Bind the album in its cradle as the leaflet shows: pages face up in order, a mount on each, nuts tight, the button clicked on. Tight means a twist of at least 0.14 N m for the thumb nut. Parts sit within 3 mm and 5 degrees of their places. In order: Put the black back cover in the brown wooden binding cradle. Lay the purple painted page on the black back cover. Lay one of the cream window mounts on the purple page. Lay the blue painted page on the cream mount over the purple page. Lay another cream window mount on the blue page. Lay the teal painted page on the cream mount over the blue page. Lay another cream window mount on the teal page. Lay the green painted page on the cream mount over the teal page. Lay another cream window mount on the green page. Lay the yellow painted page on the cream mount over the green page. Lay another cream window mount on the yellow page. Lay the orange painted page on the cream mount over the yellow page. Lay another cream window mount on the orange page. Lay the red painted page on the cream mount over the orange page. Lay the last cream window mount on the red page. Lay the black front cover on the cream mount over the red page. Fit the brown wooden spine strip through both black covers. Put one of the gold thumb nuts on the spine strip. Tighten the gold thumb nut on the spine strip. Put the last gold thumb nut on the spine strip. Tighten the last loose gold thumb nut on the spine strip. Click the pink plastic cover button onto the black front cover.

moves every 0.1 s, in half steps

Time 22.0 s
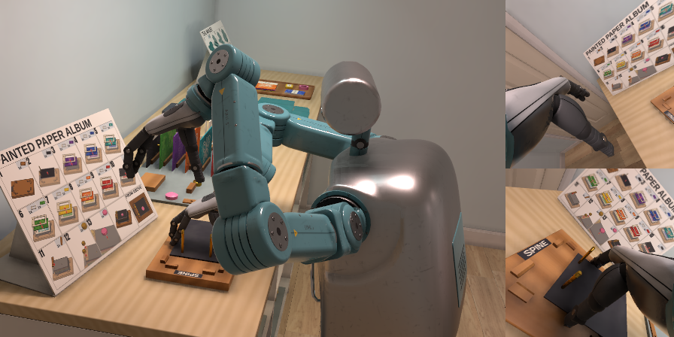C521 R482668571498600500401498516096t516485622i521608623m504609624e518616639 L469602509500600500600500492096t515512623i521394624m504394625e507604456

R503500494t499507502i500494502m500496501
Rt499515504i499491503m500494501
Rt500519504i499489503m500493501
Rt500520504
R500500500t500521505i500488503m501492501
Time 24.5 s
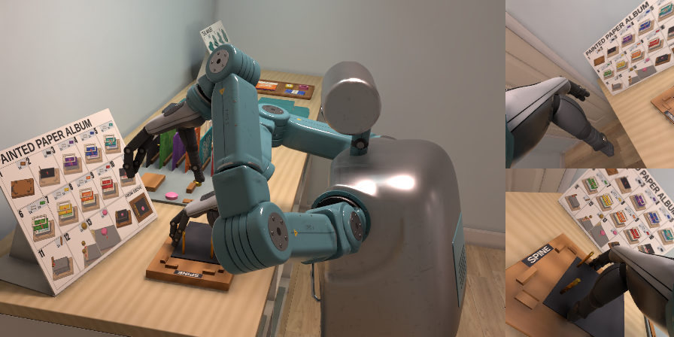C521 R482667569499600499402499517096t513491624i521601626m504604625e518616637 L469602509500600500600500492096t515512623i521394624m504394625e507604456

R500500500t502504501i500498500m500497500
R500498502500500500500t502510502i500494501m500494500
R502498502t502514503i500491501m500493500
R502498504t501513502i500494500
R502496504500500498500t500510502i500497500
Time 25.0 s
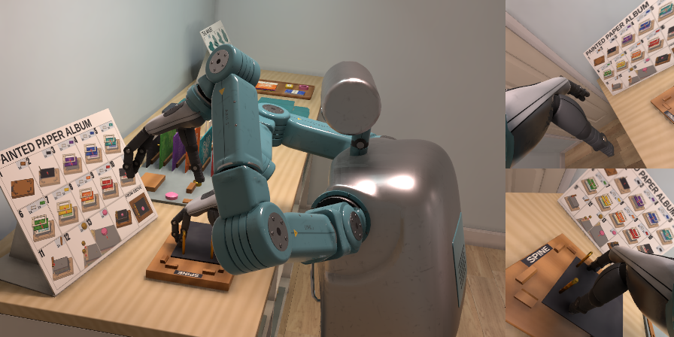C521 R482666569499600499402499517076t516503626i520588628m504598625e518615637 L469602509500600500600500492096t515512623i521394624m504394625e507604456

R504498504t500506501i500501499m500497500
R504498504t500504500i500501498m500498500
R505498506t500504500m500498500
R503500506t500504500i500500498m500498500
Rt500506500i500498499m500496500
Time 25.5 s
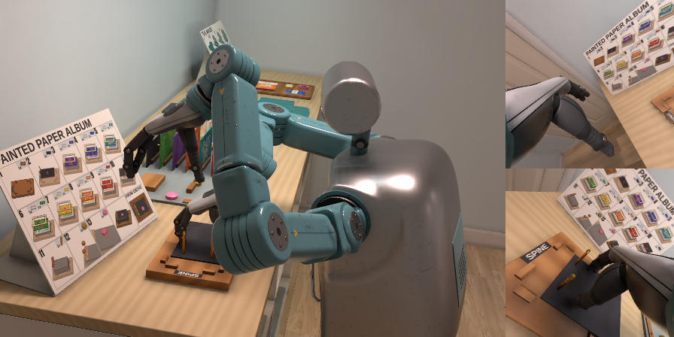C521 R483666571500600499402500517066t515510627i520587627m504594625e518615639 L469602509500600500600500492096t515512623i521394624m504394625e507604456

R500500500t500487498i501507499m500499500
Rt500489498i501503499m500497500
Rt500490498
hold
Rt500501499
Rt500502500m500499500
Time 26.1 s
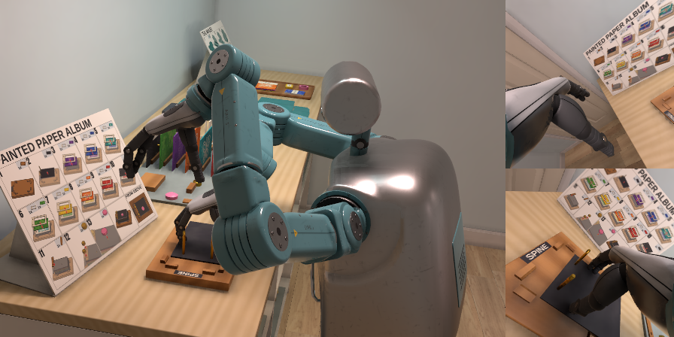C521 R483666570500600499402500517074t515501625i521590626m504591625e518615639 L469602509500600500600500492096t515512623i521394624m504394625e507604456

Rt500504500i500497500m500498500
R500502500t500519500i499487499m500492499
R500506500t500504500i500499500m500498500
R500508500t500497499i500504499m500502500
R500508500i500508500
Rt500491500i500504500m500505501
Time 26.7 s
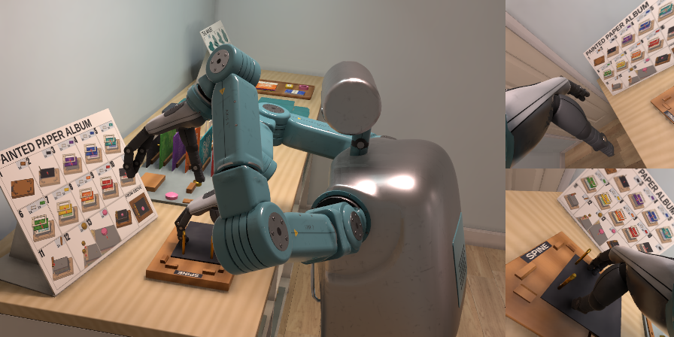C521 R483666570499600499402499517067t515506624i521589625m504587624e518615639 L469602509500600500600500492096t515512623i521394624m504394625e507604456

Rt500497500m500506501
hold
Rt500501500m500507501
Rt500501500m500508501
hold
Rt500502500m500508502
hold
Rt500501500m500507501
hold
R498506500
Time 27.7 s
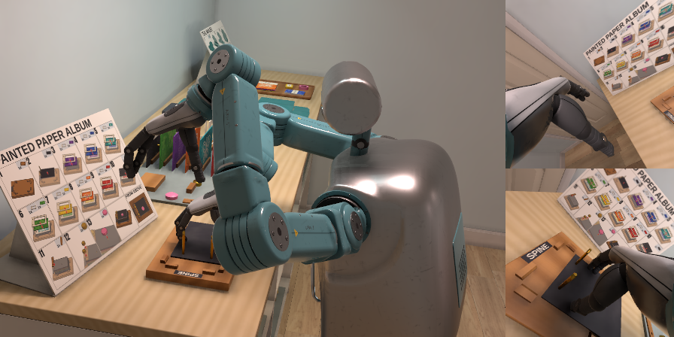C521 R483666570499600499402499517072t515504624i521590626m504591625e518615638 L469602509500600500600500492096t515512623i521394624m504394625e507604456

R496506500
R494506499
Rm501504501
R496506498m501503501
R498506498
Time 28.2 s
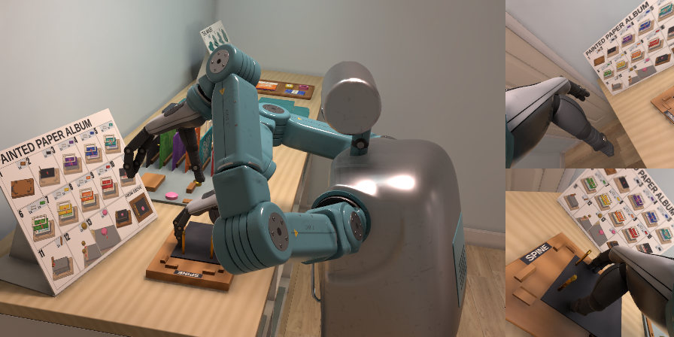C521 R483666570499600500402499518073t515504624i521590626m504593625e518615638 L469602509500600500600500492096t515512623i521394624m504394625e507604456

Rm501502501
Rm500501501
R500500500500500500500t500498500i500501500m500502501
Rt500495500i500504500m500505500
R500500498500496496500t500498500i500502500m500503500
R502496496498494496500t500494500i500506500m500507499
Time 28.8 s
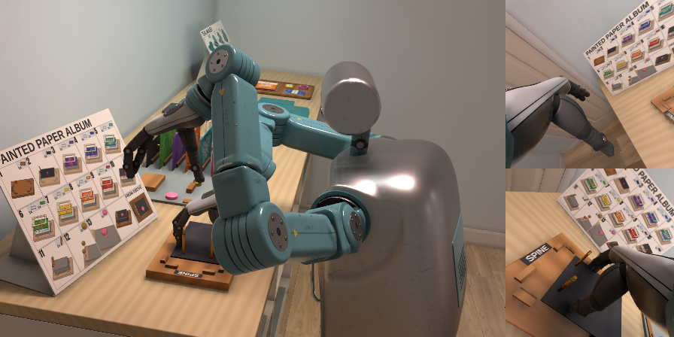C521 R482666570499600500402499517078t515501624i521592626m504595626e518615638 L469602509500600500600500492096t515512623i521394624m504394625e507604456

R501492494498494496500t500493500i500507500m501509499
R501492490m500505499
R498496484m500500499
R496500482i500501500m500497500
R498500480500498500500
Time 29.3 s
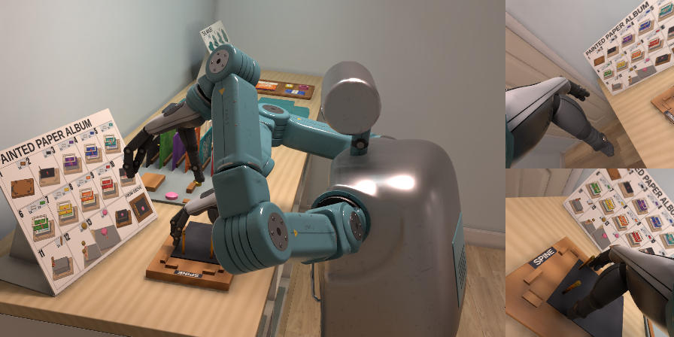C521 R482665567501600499401501514093t515493624i521600626m504602625e518615636 L469602509500600500600500492096t515512623i521394624m504394625e507604456

R498500480
R498500480
R496502482
R496502484
R499502488
